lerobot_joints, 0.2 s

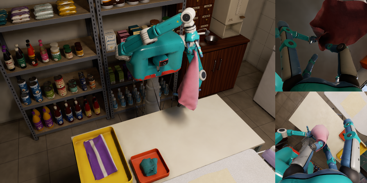R joints 135 12 -73 20 111 -106 137, 482 34 623, 25 18 -95, -2 -98 -19, 0, tips 0 1 123, 76 0 122, 0 10 127, -83 0 119. L joints 22 20 -57 85 40 73 -41, 411 73 258, 41 -27 87, 85 -21 -47, 32, tips 0 23 123, 93 0 112, 0 -22 123, -93 0 112. Torso joints 525. Base. Camera 1444 -677 1307, -72 26 -64, 36 93 -2
{"right_j1.pos": 135.4, "right_j2.pos": 12.5, "right_j3.pos": -72.6, "right_j4.pos": 20.1, "right_j5.pos": 111.3, "right_j6.pos": -106.3, "right_j7.pos": 137.5, "right_grip.pos": 0, "right_thumb_x.pos": 0.0, "right_thumb_y.pos": 1.2, "right_thumb_z.pos": 123.1, "right_index_x.pos": 75.7, "right_index_y.pos": 0.0, "right_index_z.pos": 121.9, "right_middle_x.pos": 0.0, "right_middle_y.pos": 9.6, "right_middle_z.pos": 126.6, "right_ring_x.pos": -82.7, "right_ring_y.pos": 0.0, "right_ring_z.pos": 119.0, "left_j1.pos": 21.6, "left_j2.pos": 19.8, "left_j3.pos": -57.4, "left_j4.pos": 85.1, "left_j5.pos": 40.4, "left_j6.pos": 72.6, "left_j7.pos": -40.9, "left_grip.pos": 25, "left_thumb_x.pos": 0.0, "left_thumb_y.pos": 22.7, "left_thumb_z.pos": 122.9, "left_index_x.pos": 92.7, "left_index_y.pos": 0.0, "left_index_z.pos": 111.6, "left_middle_x.pos": 0.0, "left_middle_y.pos": -22.4, "left_middle_z.pos": 122.6, "left_ring_x.pos": -92.5, "left_ring_y.pos": 0.0, "left_ring_z.pos": 111.8, "t1.pos": 524.7, "forward.pos": 0.0, "left.pos": 0.0, "turn_left.pos": 0.0}

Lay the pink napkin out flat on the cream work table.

{"right_j1.pos": 135.5, "right_j2.pos": 12.2, "right_j3.pos": -72.7, "right_j4.pos": 19.6, "right_j5.pos": 111.3, "right_j6.pos": -106.4, "right_j7.pos": 137.2, "right_grip.pos": 0, "right_thumb_x.pos": 0.0, "right_thumb_y.pos": 10.0, "right_thumb_z.pos": 117.8, "right_index_x.pos": 75.4, "right_index_y.pos": 0.0, "right_index_z.pos": 122.1, "right_middle_x.pos": 0.0, "right_middle_y.pos": -10.4, "right_middle_z.pos": 114.8, "right_ring_x.pos": -85.0, "right_ring_y.pos": 0.0, "right_ring_z.pos": 117.7, "left_j1.pos": 24.1, "left_j2.pos": 14.1, "left_j3.pos": -58.6, "left_j4.pos": 79.7, "left_j5.pos": 42.3, "left_j6.pos": 78.2, "left_j7.pos": -36.7, "left_grip.pos": 25, "left_thumb_x.pos": 0.0, "left_thumb_y.pos": 22.6, "left_thumb_z.pos": 122.9, "left_index_x.pos": 96.5, "left_index_y.pos": 0.0, "left_index_z.pos": 107.8, "left_middle_x.pos": 0.0, "left_middle_y.pos": -22.7, "left_middle_z.pos": 122.7, "left_ring_x.pos": -95.6, "left_ring_y.pos": 0.0, "left_ring_z.pos": 108.8, "t1.pos": 524.6, "forward.pos": 0.0, "left.pos": 0.0, "turn_left.pos": 0.0}
